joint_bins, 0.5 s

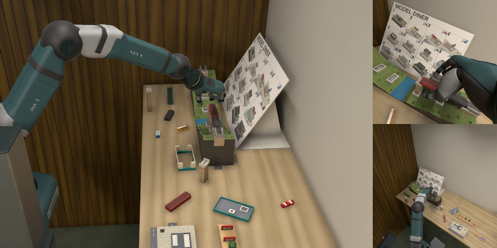R joints 58 30 90 16 34, 442 -558 153, 40 0 -92, 9 -100 3, 33, tips 15 13 124, 15 80 126, 7 43 68. Torso joints 581. Base. Camera -818 -454 867, 84 -2 -54, -1 -100 1

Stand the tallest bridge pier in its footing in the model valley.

108 119 139 124 74 91 128 128 128 128 127 128 127 129 130 128 128 128 128
